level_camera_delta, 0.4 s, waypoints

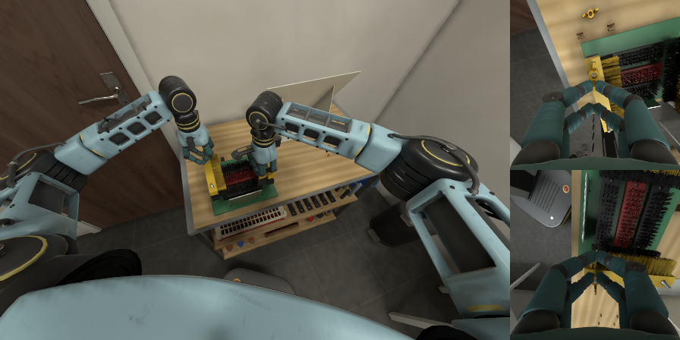R 24 453 325, 1 100 1, -44 0 90, 0, tips 19 -4 130, 19 7 130, -19 7 131, -19 -7 131. L -176 440 366, 1 100 1, 100 -1 8, 0, tips 19 6 131, 19 -9 131, -19 -7 129, -19 4 129. Base. Head 11 54. Camera 611, 0 81 58, 100 0 0

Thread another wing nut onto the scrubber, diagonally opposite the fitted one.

R501500500500500500500t500509495i500486493m500483492r500516492 L500513500500500500500t500489495i500517492m500513494r500489494 B500500500 E499500
